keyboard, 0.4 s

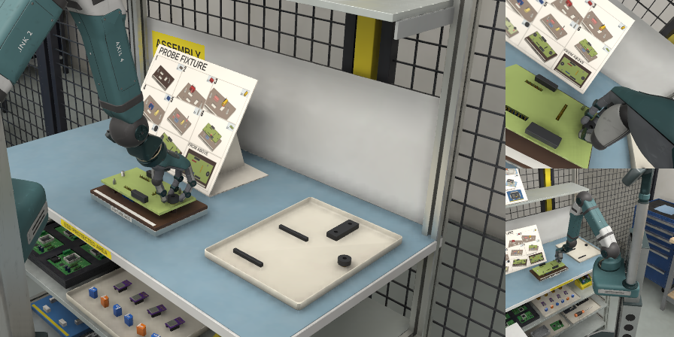R -174 694 1337, -9 99 13, 78 -1 62, 12, tips 13 32 123, 22 53 123, -1 65 125. Base. Camera 1608, 1 42 91, 100 -1 0

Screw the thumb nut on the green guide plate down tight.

> i5 e7 j3 x12 index 0 -1 0 middle 0 -1 1 B 0 0 -0.1
